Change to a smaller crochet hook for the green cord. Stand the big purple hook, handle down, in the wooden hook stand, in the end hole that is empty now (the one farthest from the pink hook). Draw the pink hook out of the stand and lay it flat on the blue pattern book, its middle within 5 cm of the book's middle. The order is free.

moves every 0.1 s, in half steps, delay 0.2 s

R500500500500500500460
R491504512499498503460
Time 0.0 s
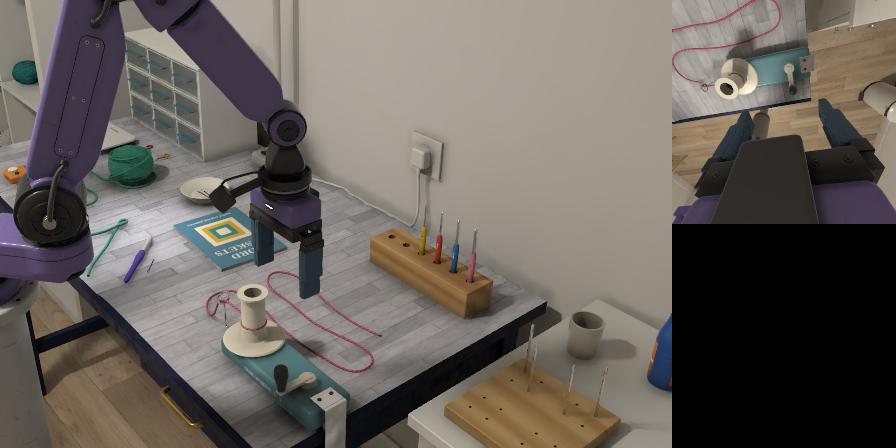C529 R488650486500600501565501424094e443542473

R476508528498492505460
R458514549495486510500
R443520567495482515460
R436522576493478515473
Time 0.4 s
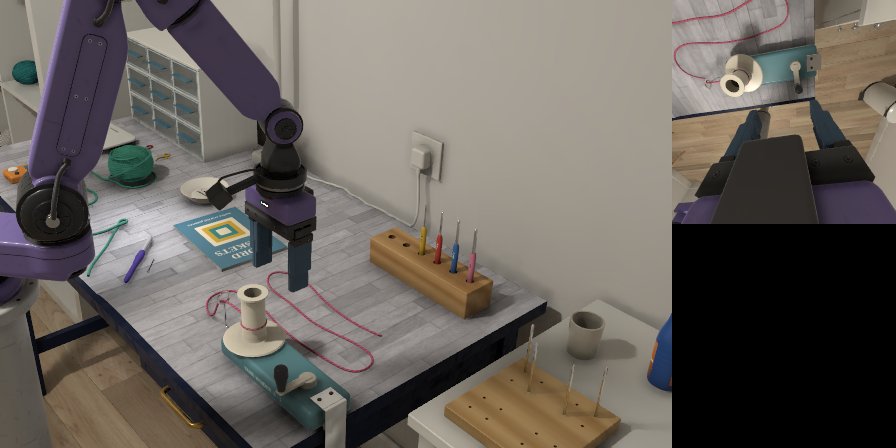C529 R484651490497600500568502426056e443542475

R435520574491478516500
R433520575491476516500
R435520579490476514500
R433520579490476512500
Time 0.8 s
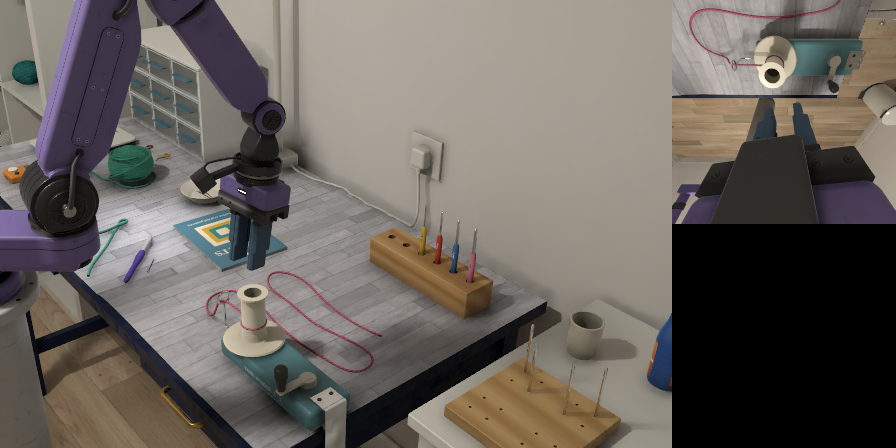C529 R470656506486599492578506438027e443544487

R435520579489474510500
R436520576488474508500
R438522575489476506500
R440524575491476503500
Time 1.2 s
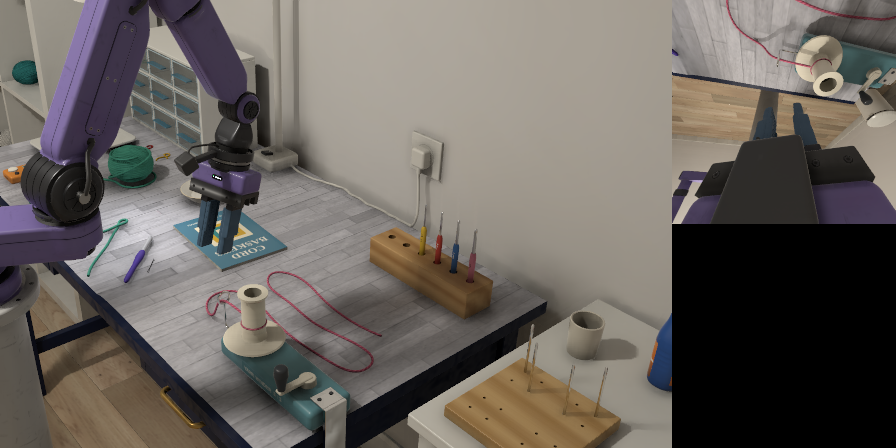C529 R455660524480596480588508454027e442547505

R440524575492476503500
R440526577492478503500
R437526580494480500500
R438528577496482499500
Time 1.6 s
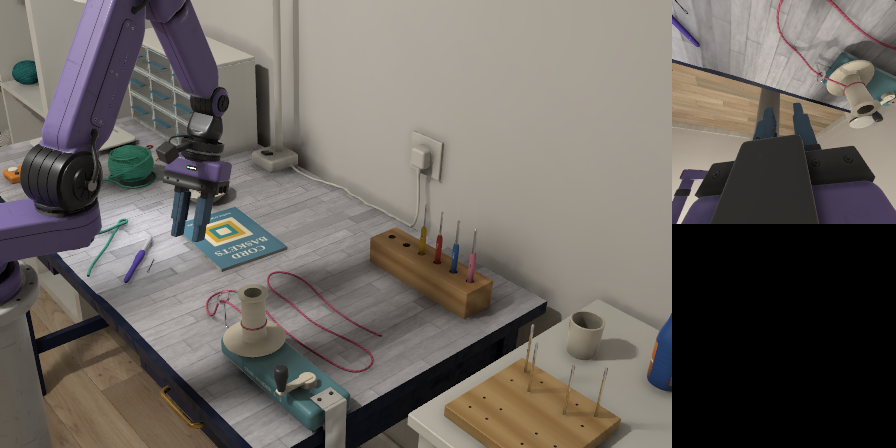C529 R442666540482594469595508470027e436552524

R443532573497484499500
R445536571497486497500
R441536572499488496500
R441542572501490497500
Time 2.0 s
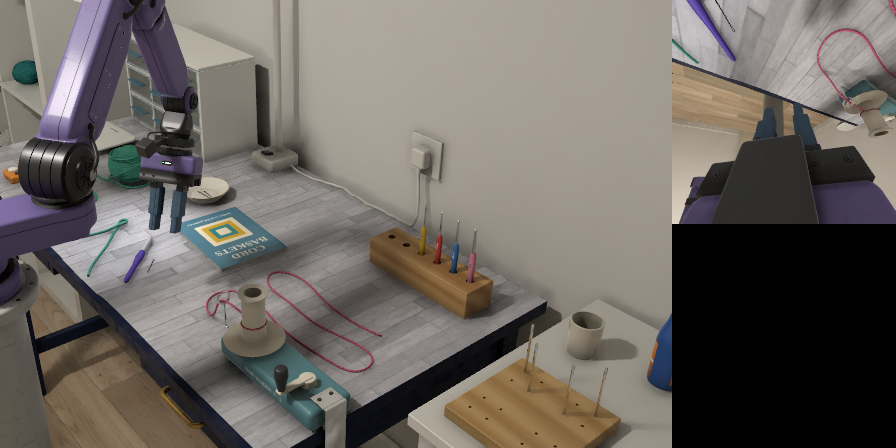C529 R429672557488592463598506483027e427560541

R444552569501492497500
R448558563499494496500
R453560559
R464552549499500498500
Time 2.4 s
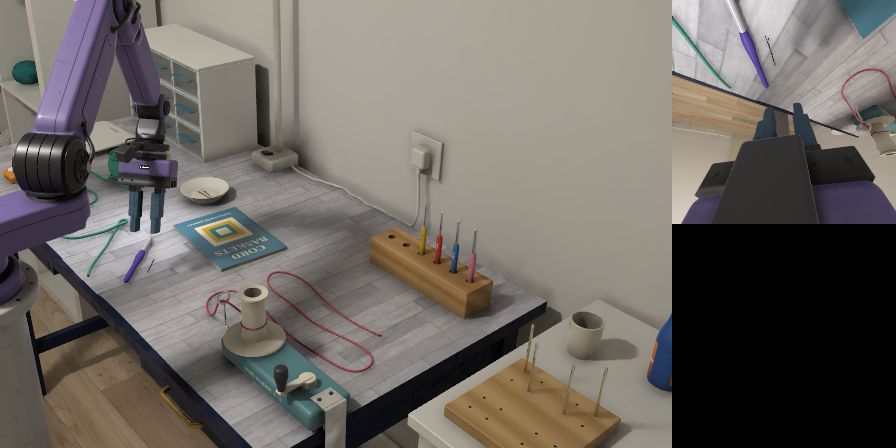C529 R416683572493592461599503490027e417571555

R477540536499500498500
R487524522
R495510510
R499502504
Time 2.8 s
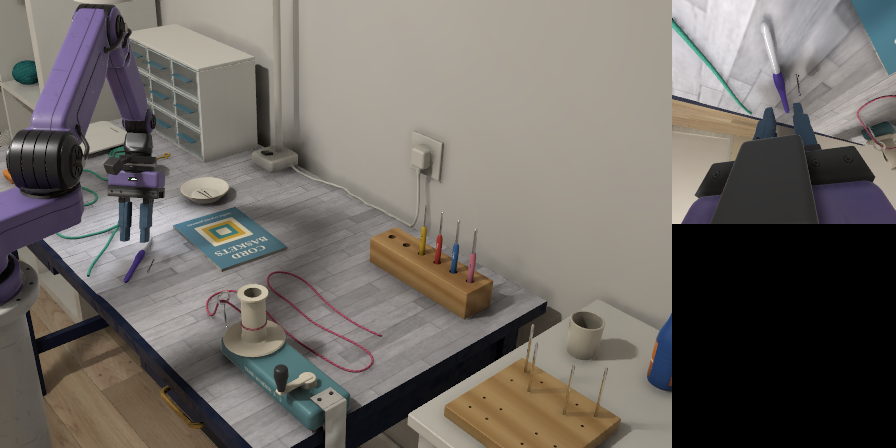C529 R409693582495591460600501491027e410584565

R501500502
hold
R500500500
hold
R498510501
R498526501
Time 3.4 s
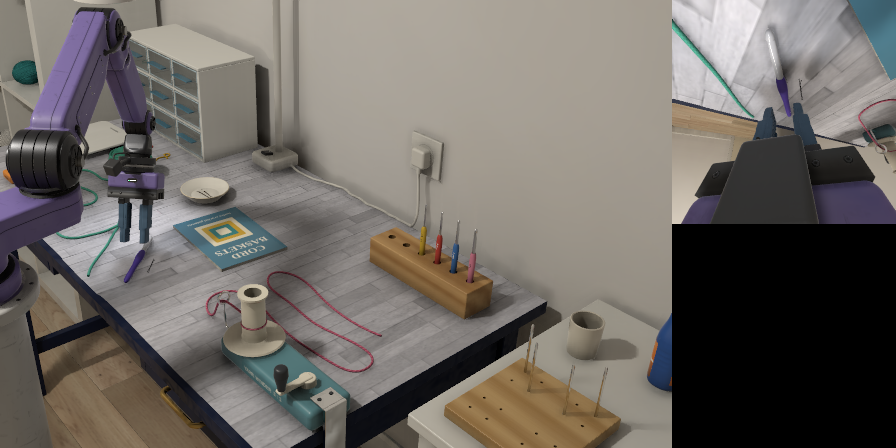C529 R408694583495592460600502491027e409585566

R498534501
R500536500
R500530500
R500520500
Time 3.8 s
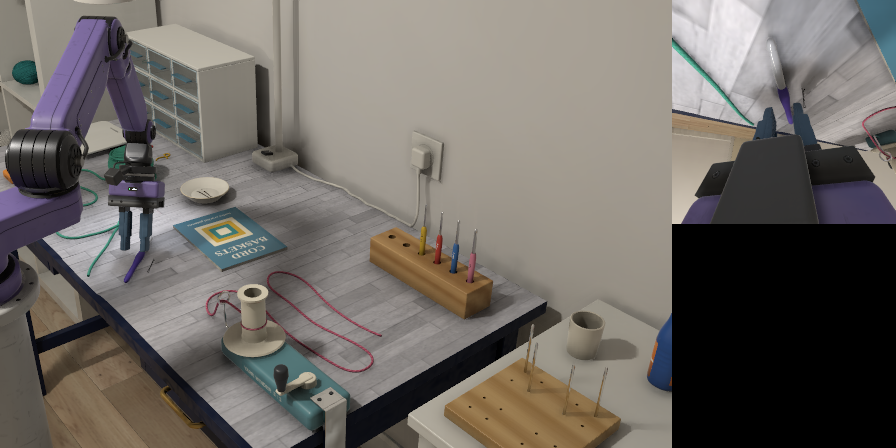C529 R408699583495592460600502491027e409589567

R501510502
hold
hold
R500500500500500500484
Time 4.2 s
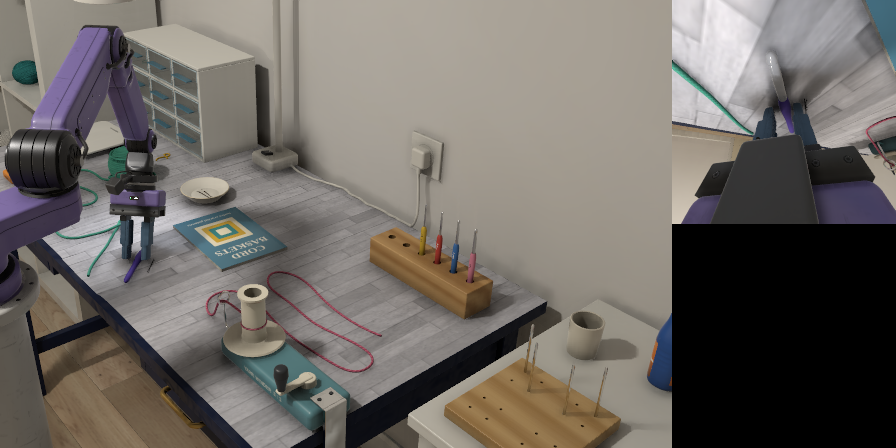C529 R408703583495592460600502491027e409593569

hold
hold
hold
hold
hold
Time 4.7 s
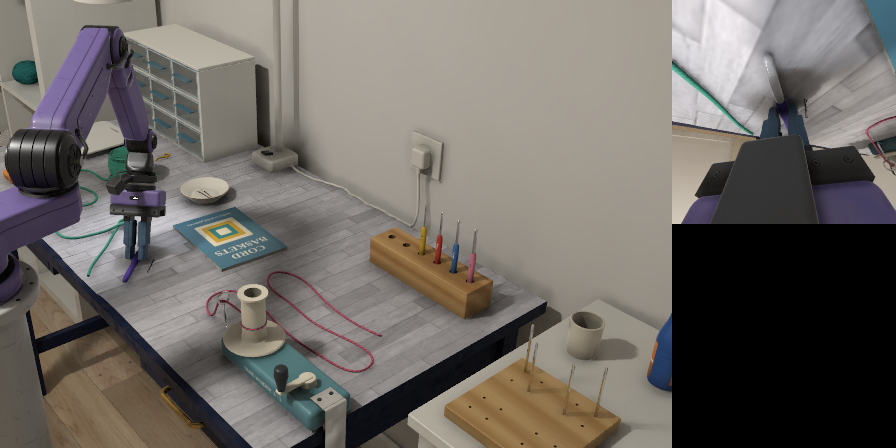C529 R408703583495592460600502491015e409593569

R499474498
R502448499502500499500e505458479
R520432501510504499500
R541430502519510500500
R560444506525514499500
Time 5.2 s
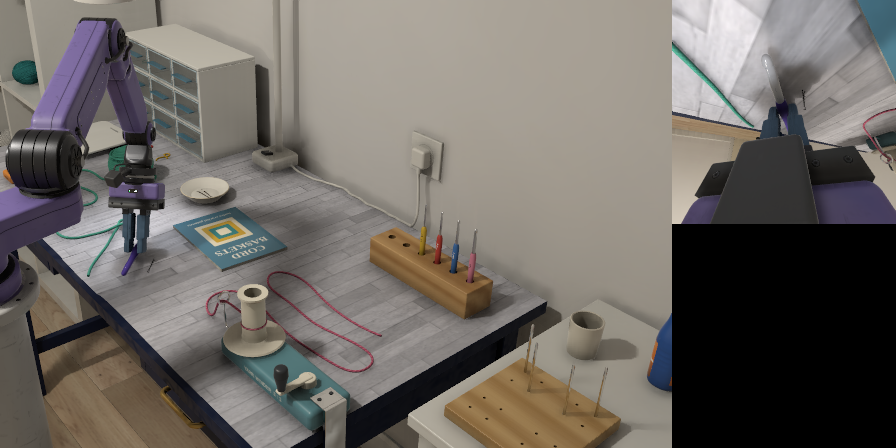C529 R408698583495592461600501491015e409588567

R572464506530516496500
R579472506532516495500
R581472507532516495500
R582476505531518493500
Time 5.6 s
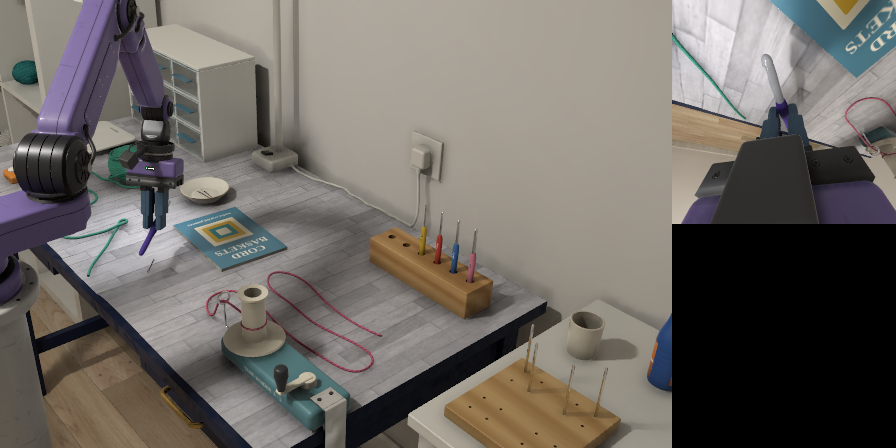C529 R421685584494598480598502482015e418574556

R584480502533518490500
R584480504532518489500
R586482503532518489500
R588484503529518487500
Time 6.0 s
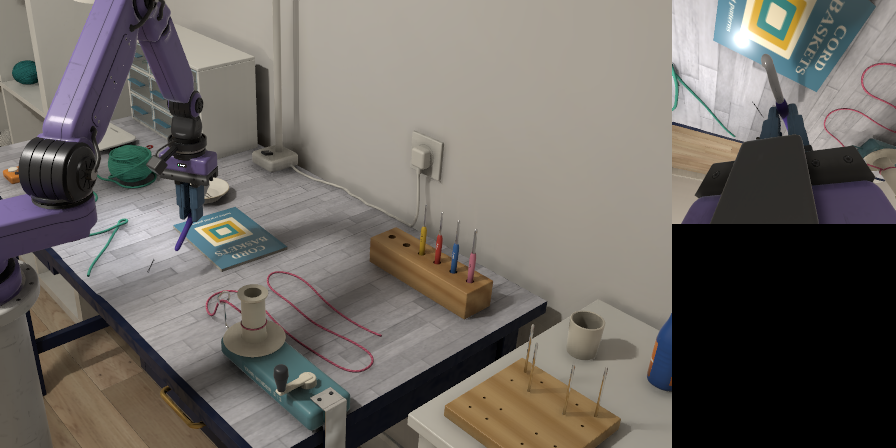C529 R439680585498600505595503470015e429566545

R590484502529518487500
R590482502531518485500
R592480501530518483500
R594480502528518484500
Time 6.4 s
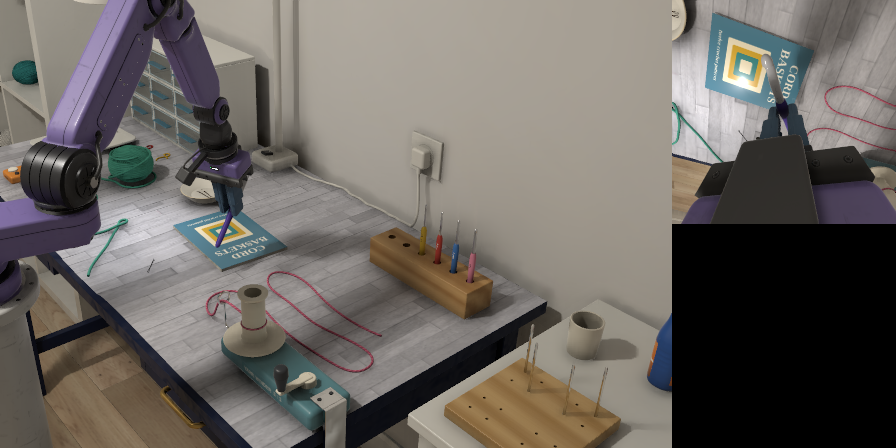C529 R459676586509596528590503458015e438563537

R597482499527518482500
R598484501527518480500
R601486502527518480500
R600486500527518480500
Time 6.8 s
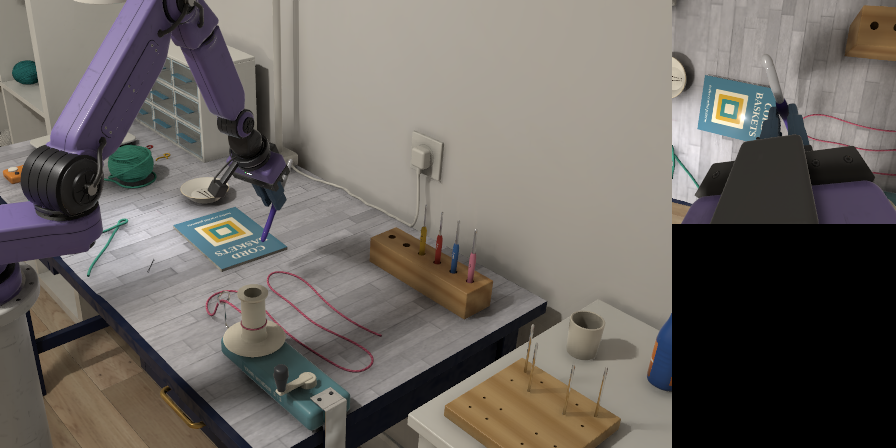C529 R480671587526585545584503446015e446564531

R597486499526516478500
R597488497525516476500
R595490494524518477500
R589496494523516475500
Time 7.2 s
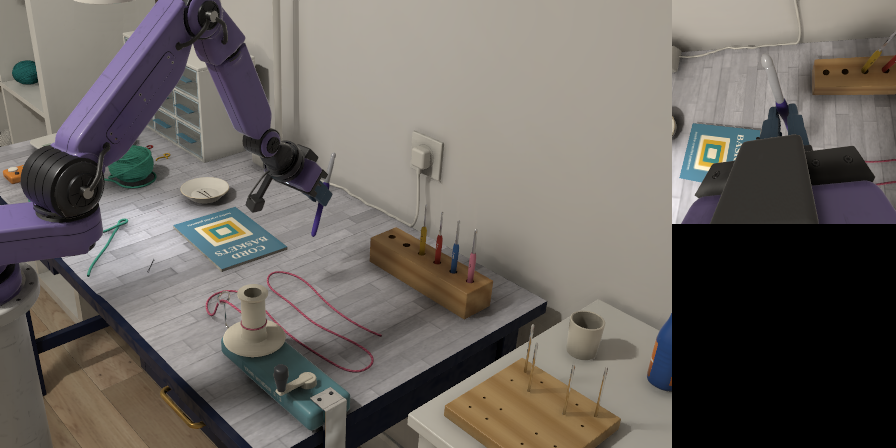C529 R502668587545569556577502436015e454569528

R583502494521514476500
R566504494517512481500
R545502495510508488500
R523500498506504494500
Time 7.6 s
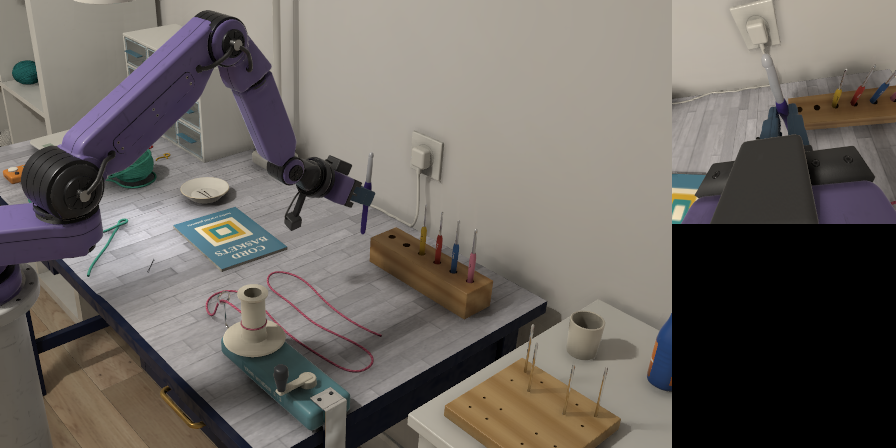C529 R522667586563549560569500428015e463579528

R509500501
hold
hold
hold
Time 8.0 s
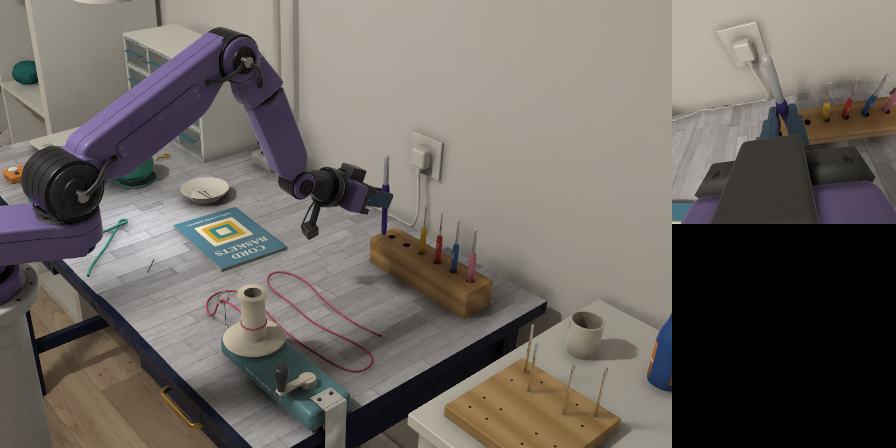C529 R529667585568541560566501425015e466583528

R509506507
R520512514
R517518513
R509524507
R503528503
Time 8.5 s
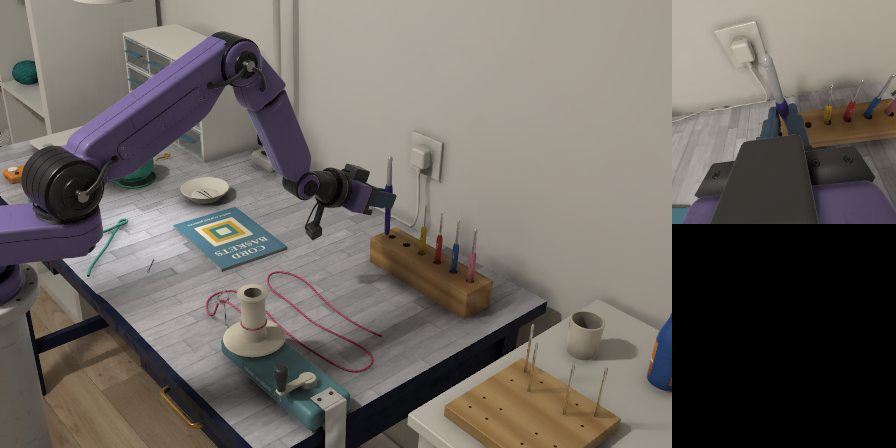C529 R531668587568541560566500425015e466585528

R500534500
R495552498
R494558496
R497542497
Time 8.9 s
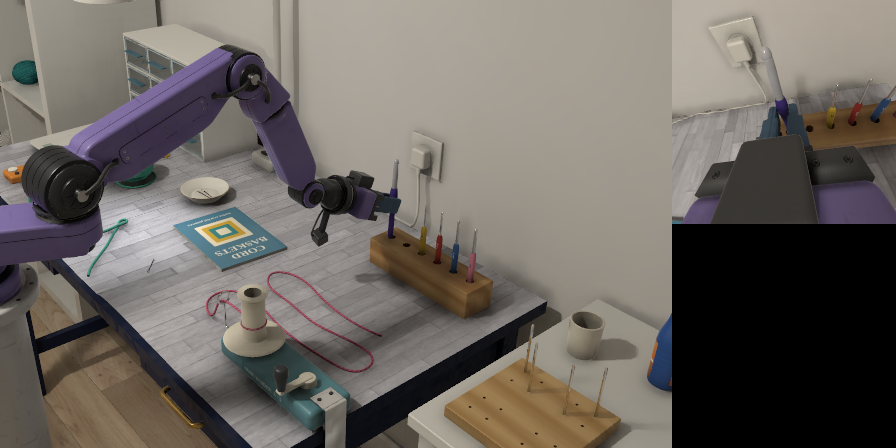C529 R533672588569539561566501425015e468590530

R499526496
R499512498
R500498500500500500500
hold
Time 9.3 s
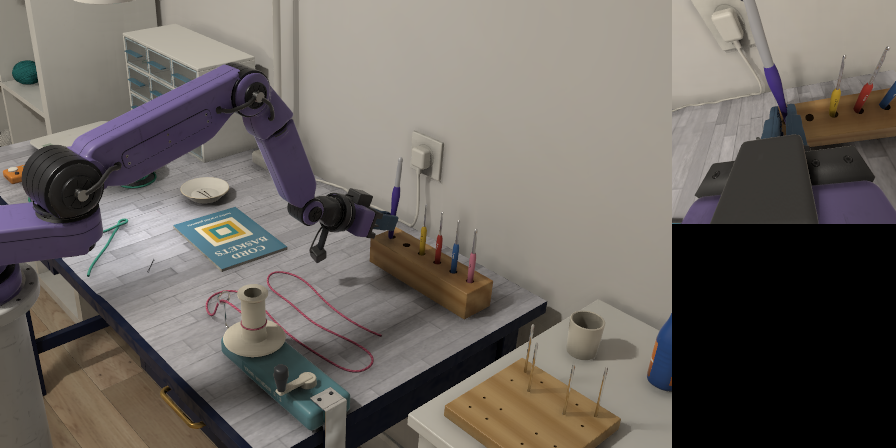C529 R532681588568541560566501425011e469597531

hold
hold
hold
hold
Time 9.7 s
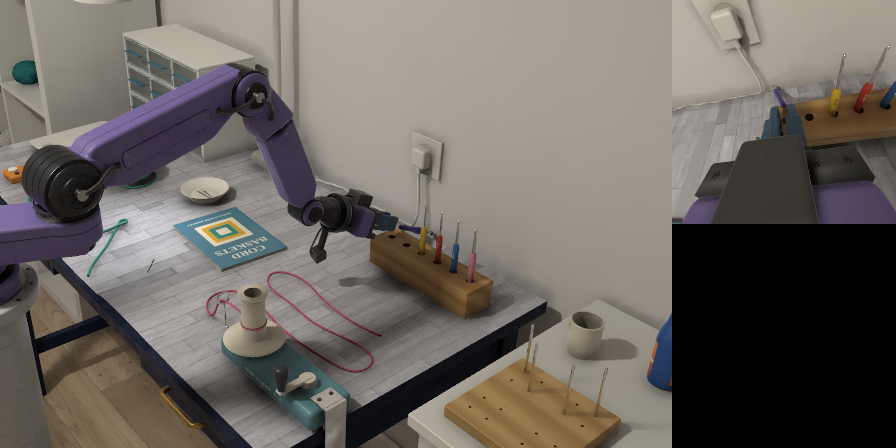C529 R532680588568541560566501425011e469597531

hold
hold
hold
hold
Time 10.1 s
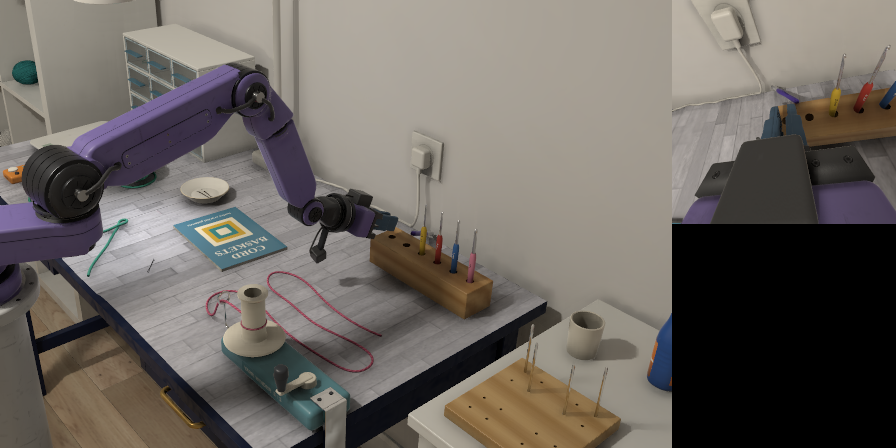C529 R532680588568541560566501425011e469597531

hold
hold
hold
hold
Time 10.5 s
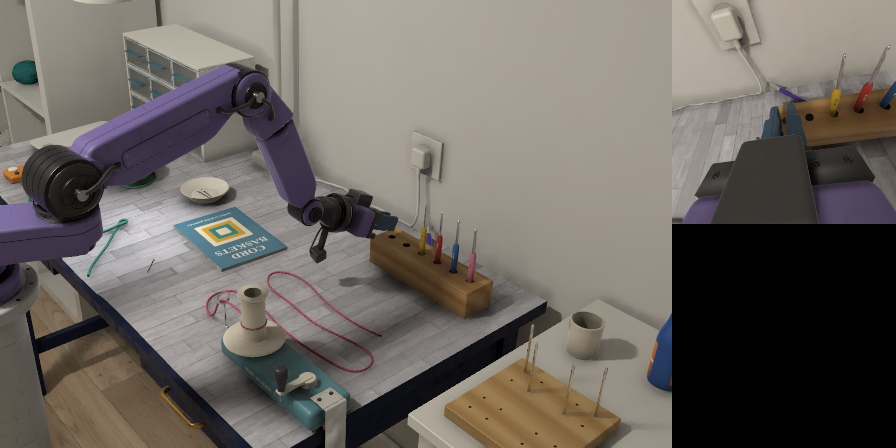C529 R532680588568541560566501425011e469597531

hold
hold
hold
hold
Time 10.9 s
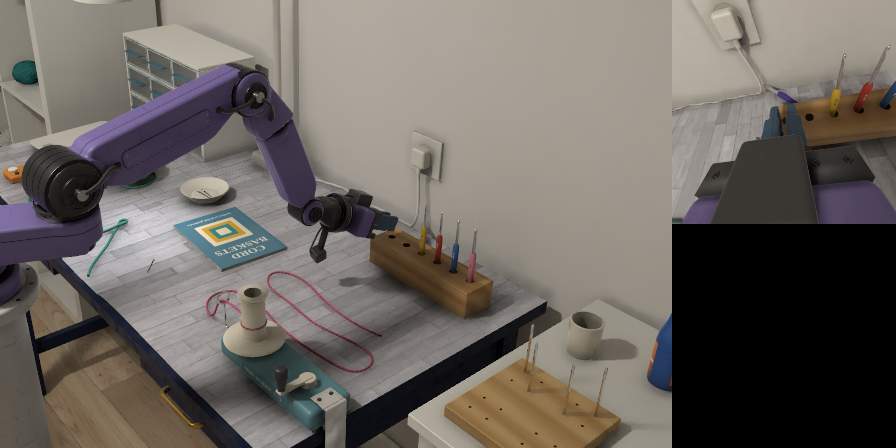C529 R532680588568541560566501425011e469597531

hold
hold
hold
R508498512496498506500
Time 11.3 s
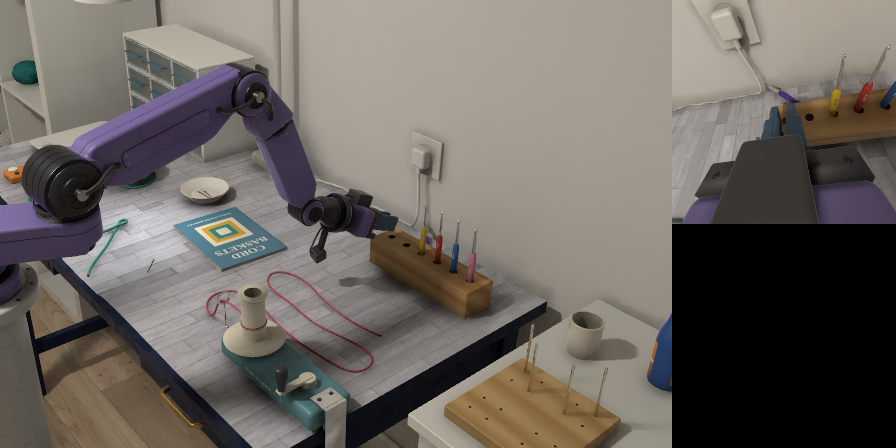C529 R532680588568541560566501425011e469597531

R518498526492498513500
R529500539488496519500
R537504544483496523500
R536514542480498522500
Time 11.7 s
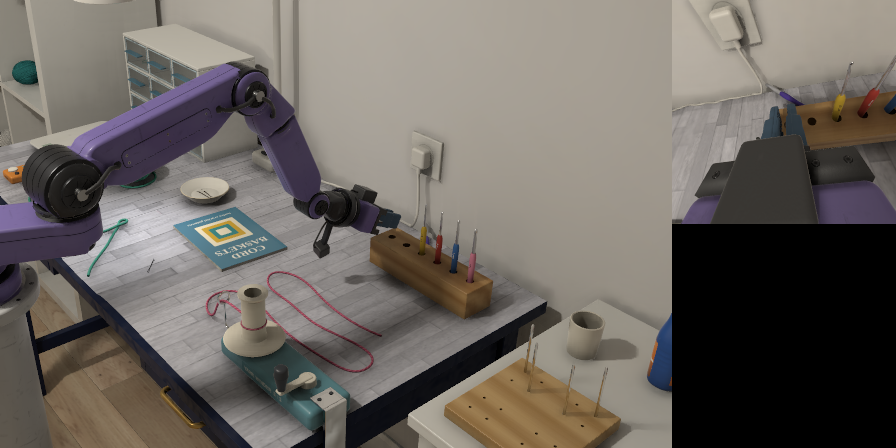C529 R534680591566546560567501425011e469596531

R529524534481498517500
R516526522486498514500
R507524508489500510500
R503522503490500508500
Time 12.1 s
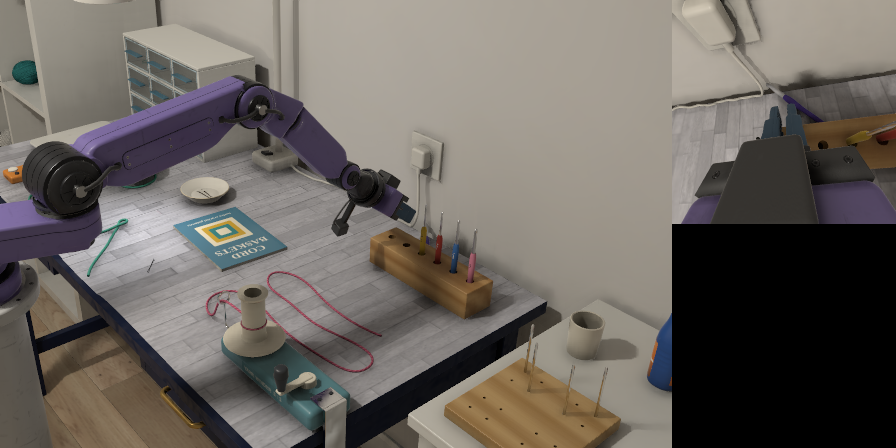C529 R542683600556563553568502427011e470604533

R500522500490500508500
R497522499492500507500
R496518499494500506500
hold
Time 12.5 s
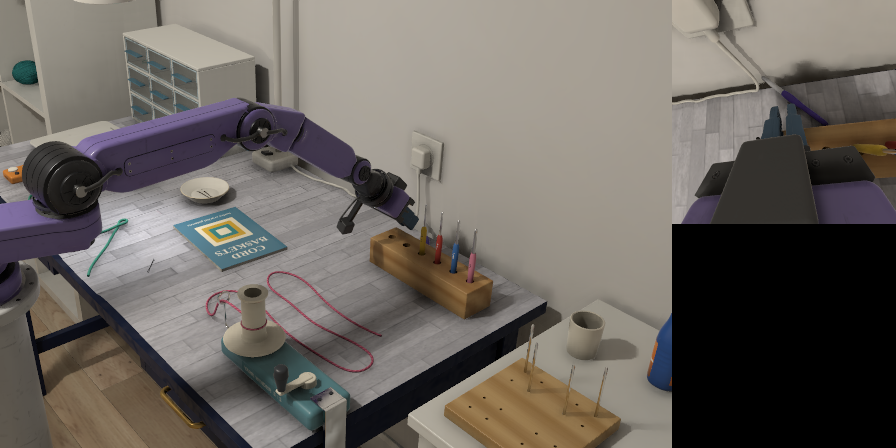C529 R542689601551572548568501427011e470612534

hold
hold
R499502496
R495500493
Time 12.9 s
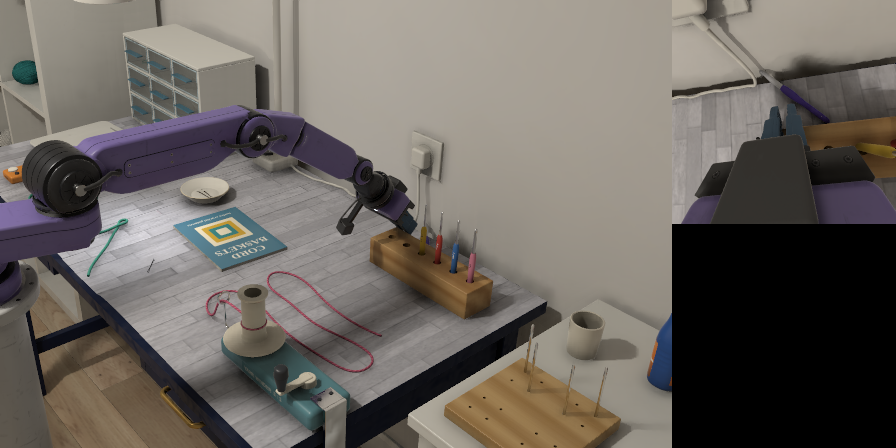C529 R542691601549574546568501427011e470614534

R492500490498500501500
R490500491
R492500494499500503500
R492502494
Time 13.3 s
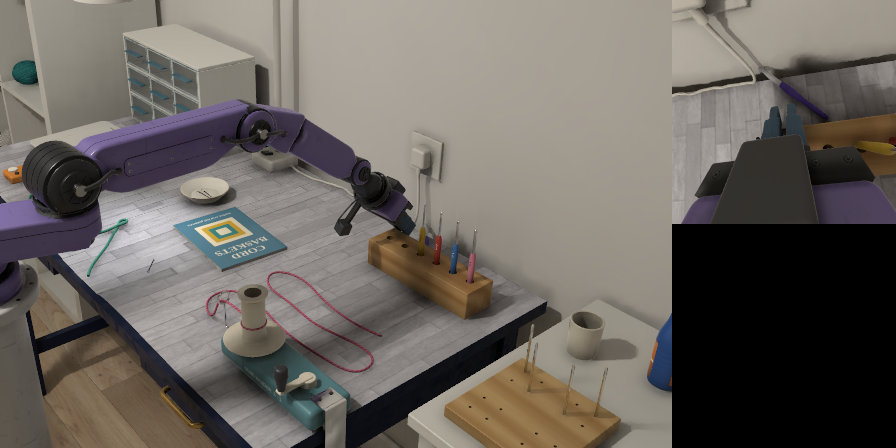C529 R541691599549575545568500427011e470612534

R489502493499500503500
R487502492497500503500
R489502493
R492502494499500503500
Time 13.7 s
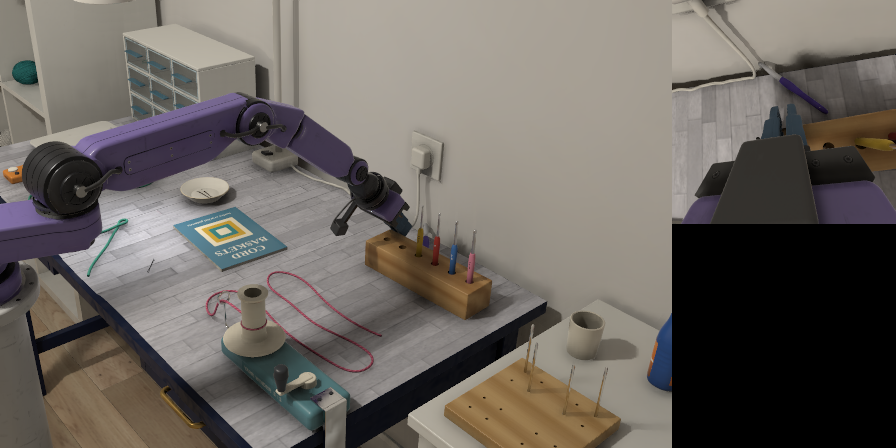C529 R539691598547576545568501427011e470609534

R492502494499500503500
hold
R497502499498500501500
hold
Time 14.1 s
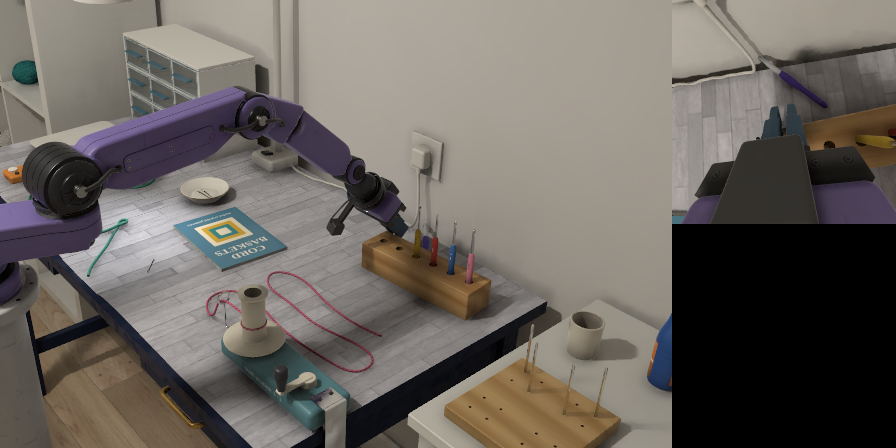C529 R537691597546577544568501427011e470607534

hold
R486502490497500503500
R472502480494500506500
R467500472493498509500
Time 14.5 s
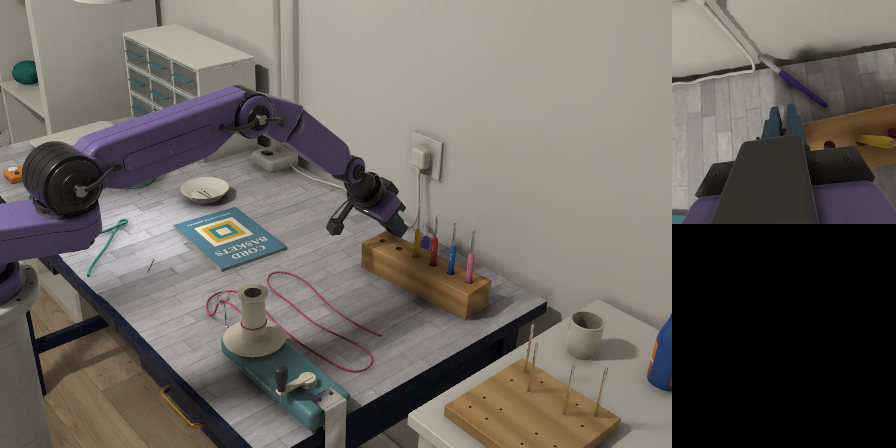C529 R537691596546578543568501427011e469606534

R467500467493498509500
R470502464493500509500
R470504464491500510500
R471504459491498510500
